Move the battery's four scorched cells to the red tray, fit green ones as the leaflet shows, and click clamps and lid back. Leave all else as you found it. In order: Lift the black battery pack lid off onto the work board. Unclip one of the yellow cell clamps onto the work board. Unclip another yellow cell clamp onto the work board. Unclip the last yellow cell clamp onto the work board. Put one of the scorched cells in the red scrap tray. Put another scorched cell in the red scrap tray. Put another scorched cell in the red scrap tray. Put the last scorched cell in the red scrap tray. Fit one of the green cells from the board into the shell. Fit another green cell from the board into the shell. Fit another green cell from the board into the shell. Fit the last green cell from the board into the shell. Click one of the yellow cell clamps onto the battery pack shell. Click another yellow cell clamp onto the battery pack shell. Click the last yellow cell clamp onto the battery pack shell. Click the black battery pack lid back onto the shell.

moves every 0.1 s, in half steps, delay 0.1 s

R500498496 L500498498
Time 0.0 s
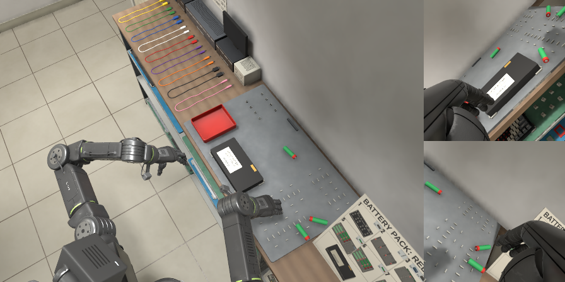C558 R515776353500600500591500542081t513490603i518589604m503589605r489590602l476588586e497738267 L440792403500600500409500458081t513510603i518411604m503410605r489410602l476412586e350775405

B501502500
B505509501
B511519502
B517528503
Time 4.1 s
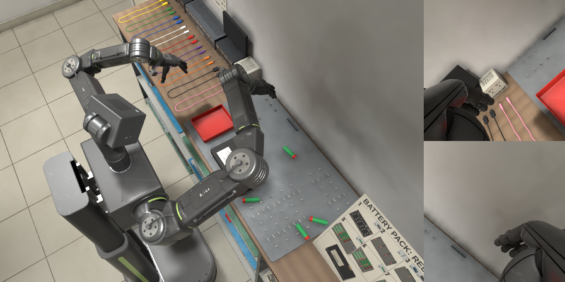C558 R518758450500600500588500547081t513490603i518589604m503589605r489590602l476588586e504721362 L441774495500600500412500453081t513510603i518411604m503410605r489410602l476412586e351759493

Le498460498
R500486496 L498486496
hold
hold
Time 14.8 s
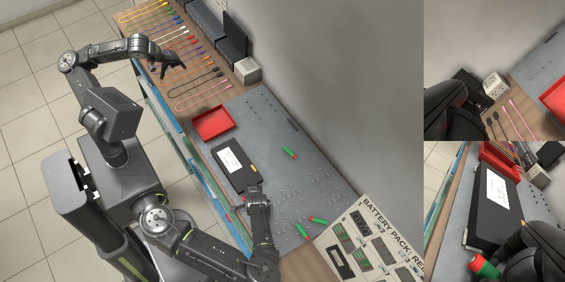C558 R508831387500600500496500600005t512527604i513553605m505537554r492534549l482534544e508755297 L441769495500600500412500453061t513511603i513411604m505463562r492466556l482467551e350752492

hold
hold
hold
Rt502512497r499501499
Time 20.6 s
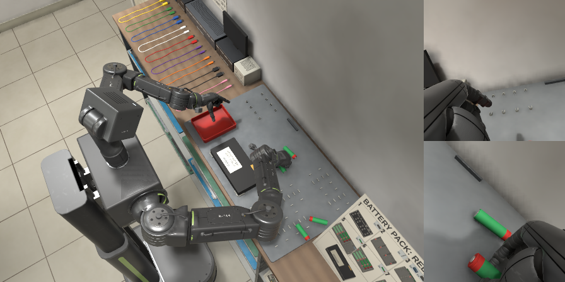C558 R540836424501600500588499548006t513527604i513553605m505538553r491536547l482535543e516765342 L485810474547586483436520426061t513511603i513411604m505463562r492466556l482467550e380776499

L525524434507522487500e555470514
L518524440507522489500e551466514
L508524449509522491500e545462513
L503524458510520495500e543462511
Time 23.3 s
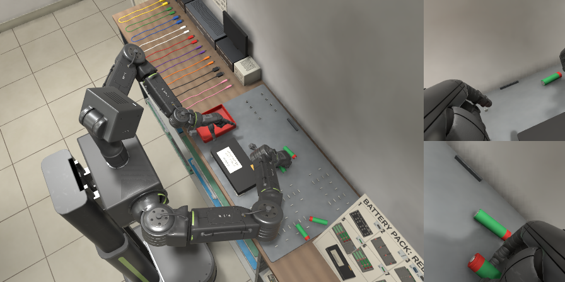C558 R540836424501600500588500548006t513527604i513553605m505538553r491536547l482535543e516765342 L486821458550584479420535451061t513511603i513411604m505463562r492466556l482467550e399759504

L498498498
R498500498t500507498i501494499 Lt500495501i500505501
Rt500501500i500499500 L496498498t500490501i500510501
Rt500499500i500501500 L496498498500502500500t500489501i500511501
Rt500498500i500501500 Lt500487500i500512500
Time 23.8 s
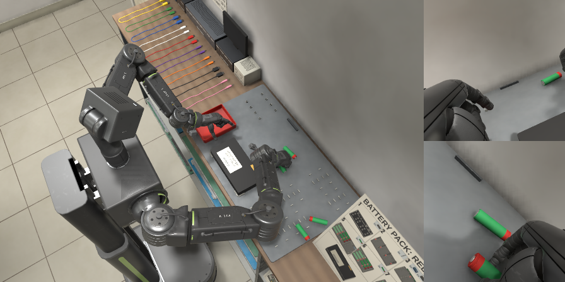C558 R540836424501600500588500548007t513527605i513554605m505538553r491536547l482535543e516765342 L486821458550584479420535451050t513504604i513419605m505463562r492466556l482467550e399759504

R500492498t500498500i500502500 Lt500488500i500513500
R498474498t500498500 Lt500488500i500513500
R498452496t500498500 Lt500487500i500513500
R493430490t500497500m500499503r500499502l500500501 Lt500489500i500512500
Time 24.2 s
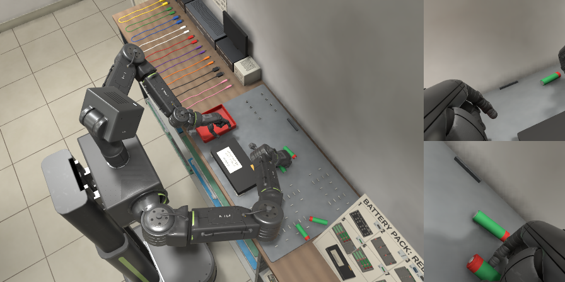C558 R540835424500600500587500548010t513524605i513556605m505538553r491536547l482535543e516765341 L486821458549584479420535452029t513490605i513434605m505463562r492466556l482467550e399759504

R480416475504500500500m500499506r500498505l500500503 Lt500491500i500505500
R462406451514502499500m500499507r500500504l500499503e508454423 Lt500497500i500504500
R442416420532502496500r500500503l501498505 Lt501493498i501510498m500500499r500500499l501500499
R421444390555500490500m500501503r500500502l501498503 Lt499500500i500501500m499500500r500501500
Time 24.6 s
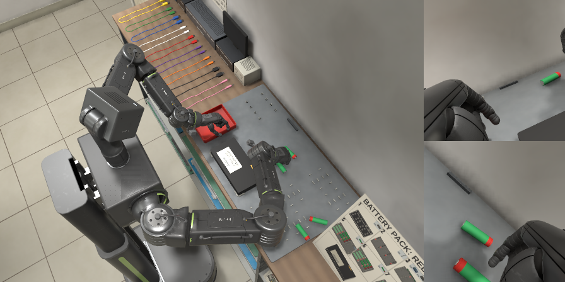C558 R537822421501600504588497548012t513522605i513557605m505536559r491535551l481534546e517760336 L486821458549584479420535452015t513480605i513442605m505463562r492466556l482467550e398759504

R410474374573496486500m500500502l501499503 Lt500495499i500505499m499500500r500501500
R408498377577494486500m500500502r500500502 Lt501482494i502516494m500500498r500500498l500500498
R420512396567492489500 Lt500499500i499500500m501500500r500499500l500501500
R440524428546492493500m500500501r500500502l500500501 Lt500504501i499494501
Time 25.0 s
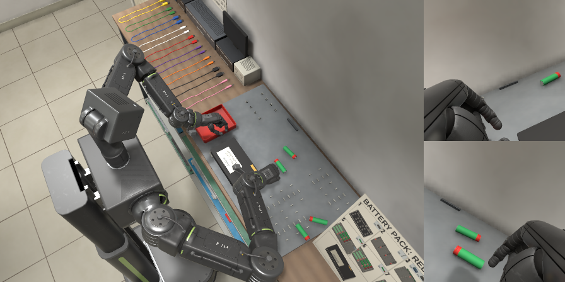C558 R525817404509592538586474544012t513522605i513557605m506536561r491534553l482533549e512763307 L486821457549584479419535452000t513470602i514454602m505463561r492467554l482467549e398759504

R461528461528492496500 Lr500500501l500500501
R479522482e480510475
Li500498501
Rr500499501
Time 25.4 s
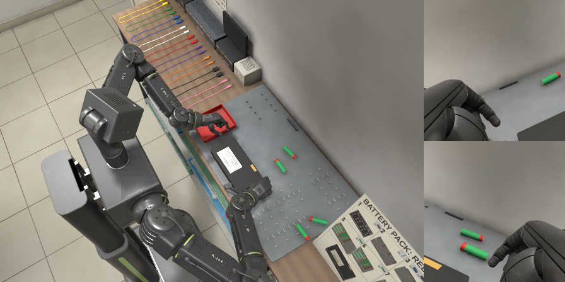C558 R519821398510585552584465542012t513522605i513557605m506536562r491534555l482533550e503769294 L486821458549584479420535452011t513478604i513444605m506463562r492466555l482467550e398759504

hold
R498500498
hold
R498506502 L500506498
R494520506500502500500 L502520496
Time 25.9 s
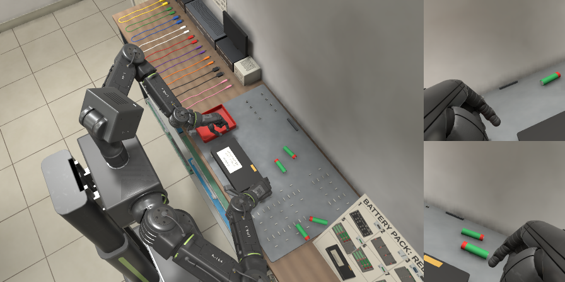C558 R519821397509584553584465542012t513522605i513557605m506536562r491533556l482533550e503768293 L486821457549584479420535452012t513478604i513444606m506463562r492466555l482467550e399759504

R493534509 L503534492
R493542511 L503542492500498500500
R493538509 L503538492
L502526496
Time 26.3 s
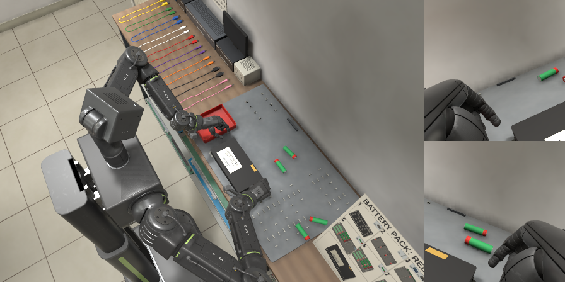C558 R518826399510584553584465541012t513522605i513557605m506536562r491533556l482533550e503771295 L487826457549584479420535452012t513478604i513444606m506463562r492466555l482467550e401761503

L500512496
hold
R498500500
R498500500
hold
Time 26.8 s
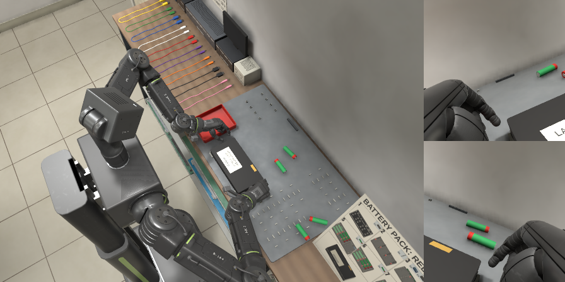C558 R518829399510584553584465541012t513522605i513557605m506536562r491533556l482533550e503773296 L487829456550584479420535451012t513478604i513444606m506463562r492466555l482467550e402764503

hold
R498512500 L500512498
R498524502 L500524498e516510495
R498536504500498500500 L502534496
R496536506 L502534494
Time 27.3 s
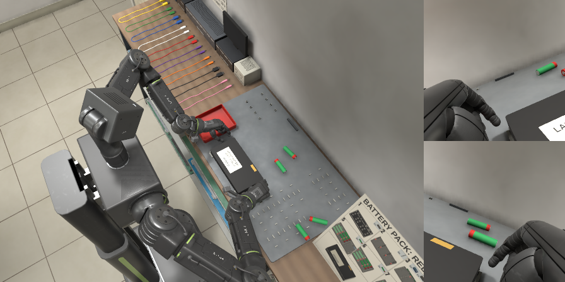C558 R518831400510584553584465541012t513522605i513557605m506536562r491533556l482533550e503774297 L487831456550584479420535451012t513478604i513444606m506463562r492466555l482467550e403764502

R493526509 L503526490
R491514513 L505514486
R489504515 L507506481
R489500519e510506521 L509500481
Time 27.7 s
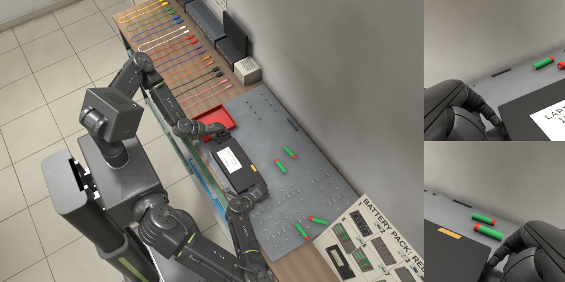C558 R517835401509584553584465542012t512522605i513557605m506536562r491533556l482533550e503777299 L488835455550584479420535451012t513478604i513444606m506463562r492466555l482467550e405767501

R487500519e509504519 L509500481
R488500521502500500500 L510500479500502498500
R488500521504498498500t503499500 L510500479502504496500t504501501
R485500519508496493500t504499500 L510498479503504492500
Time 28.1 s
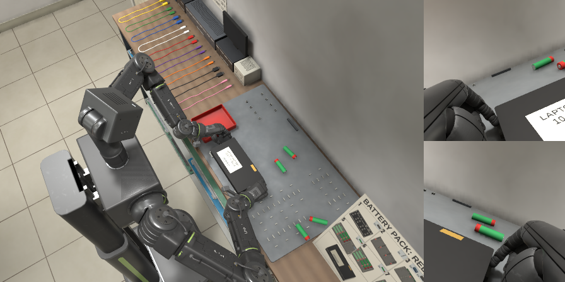C558 R517835402511585552584465540012t510522604i512557605m506536562r491533556l482533550e504777300 L488835454550585481421535450011t510477604i512443605m506463562r492466555l482467550e407768501

R485500519509494489500t505499500 L508498479505504488500t505502502
R485500519509494489500t506499501 L508498479505506486500
R485500519507494491500i501498500 L508500479505506490500t507502501
Rt507499501 Li501502500
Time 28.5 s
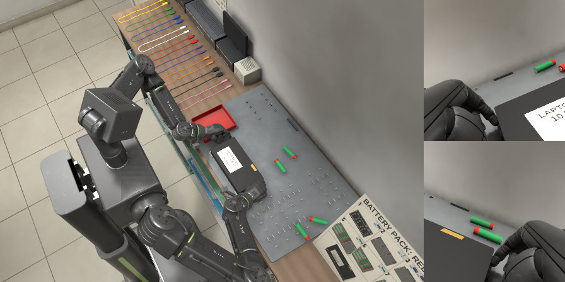C558 R517835402515583554583459539013t509522604i512558605m506537562r491533556l482533550e503779300 L488834454554583484423541451012t509477605i512442605m506463562r492466555l482467550e407769500

Rt508499501 L511502481500506496500t508502500
Rt509499501i502496500 Lt509502500i502504499
Rt510499501
Lt510502501
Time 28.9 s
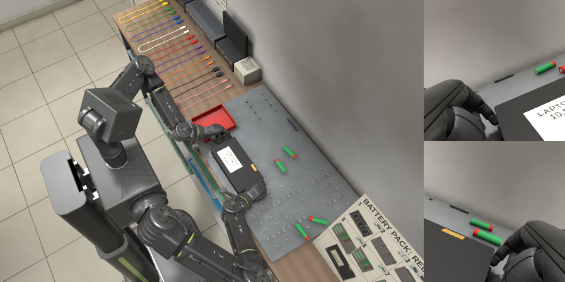C558 R517834402517582555582457539013t509522604i512559606m506537562r491533556l482533550e503780300 L488834454555582485423543452013t509478604i512442605m506463562r492466555l482467550e407770500

Rt511499500i502495499 Lt511501501i502505500
Rt512500500 Lt512501501
Rt513500500i502495499
Rt514500500i502495499 Lt513501501i502506499
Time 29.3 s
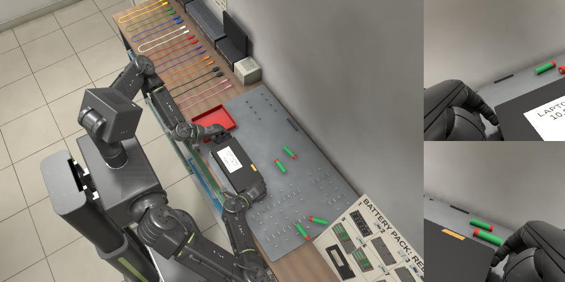C558 R517834402517582555582457539013t509522604i512557605m506537562r491533556l482533550e503780300 L488834454555582485423543452013t509478604i512442606m506463562r492466555l482467550e407770500

R489502517t515500501 Lt514501501
R495500508 L505500490t515501501
R500500498502496504500t516500501 L500500500498506500500t515500500i502506499e500492502
R505498488500496506500t517501500i502496500 L493498511496506502500t516500500
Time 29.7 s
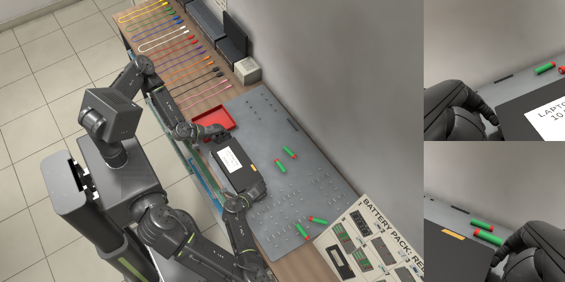C558 R517834402516582555581457540012t509522604i512556605m506537562r491533556l482533550e503779300 L488834454555582484423542452013t509479605i512443605m506463562r492466555l482467550e407770500

R508496479499496508500 L485496519494504504500i502505499
R502494476493492515500t515501499i501498500 L479492516491508513500t514500500
R490492477488486523500i499502500 L472490506486514523500t510499499i499497500e459468513
R480492477482480531500t506501499i498503500 L470492496482520531500i499496501e463462513
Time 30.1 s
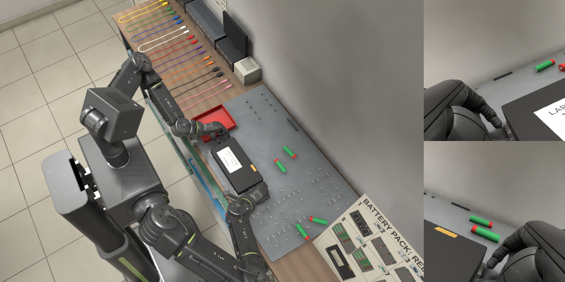C558 R518834399510584554582463543010t522522605i514553605m506537562r491533556l482533550e502777297 L486834456551584480420538454010t521479605i514448604m506463562r492466555l482467550e404767502

R476492480479476536500 L469492490481524536500t501499500e475452512
R477492482477476536500t497499500i499502500 L471494490481524538500t492500500e485448511
R477492482477476536500t490499501 L471494490483524539500t489500500i499499500e497446508
R475492488478478530500t488499501 L477494486485522535500t490500500e508456503
